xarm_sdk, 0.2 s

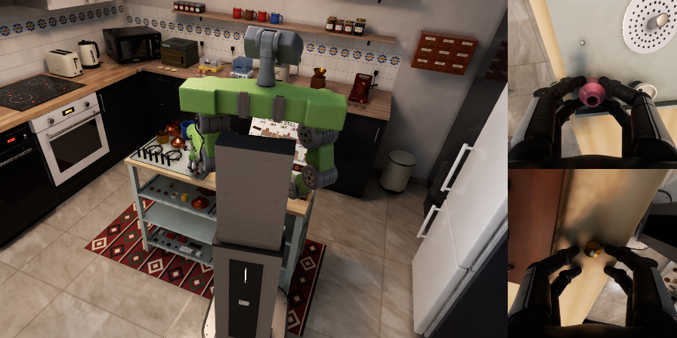R 344 46 15, 0 0 -100, -99 -17 0, 35, tips 18 -26 147, 18 26 147, -18 26 146, -18 -26 147. L 439 407 29, 0 0 -100, 94 -35 0, 16, tips 18 16 146, 18 -17 146, -18 -17 146, -18 17 146. Base. Camera -989 -100 1109, 81 10 -58, 17 -98 6
right.set_servo_cartesian([343.8, 46.0, 15.0, -179.9, 0.0, -80.5])
right.set_gripper_position(239)
right.move_thumb(18.4, -25.6, 146.9)
right.move_index(18.4, 25.9, 146.7)
right.move_middle(-18.4, 26.0, 146.5)
right.move_ring(-18.4, -25.9, 146.7)
left.set_servo_cartesian([438.6, 407.2, 29.4, 180.0, -0.1, 69.4])
left.set_gripper_position(111)
left.move_thumb(18.3, 15.9, 145.8)
left.move_index(18.4, -16.6, 145.7)
left.move_middle(-18.4, -16.9, 145.6)
left.move_ring(-18.4, 16.6, 145.6)
base.move(0.0, 0.0, 0.0)

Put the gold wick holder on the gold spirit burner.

right.set_servo_cartesian([343.9, 45.5, 14.1, -180.0, -0.1, -80.5])
right.set_gripper_position(116)
right.move_thumb(18.4, -14.8, 146.9)
right.move_index(18.4, 15.3, 146.7)
right.move_middle(-18.4, 15.3, 146.5)
right.move_ring(-18.4, -15.3, 146.7)
left.set_servo_cartesian([438.9, 407.2, 29.4, 180.0, -0.1, 69.4])
left.set_gripper_position(11)
left.move_thumb(17.2, 8.6, 143.4)
left.move_index(20.4, -3.5, 140.5)
left.move_middle(-16.4, -3.9, 140.6)
left.move_ring(-16.4, 2.6, 140.3)
base.move(-0.1, 0.0, 0.0)
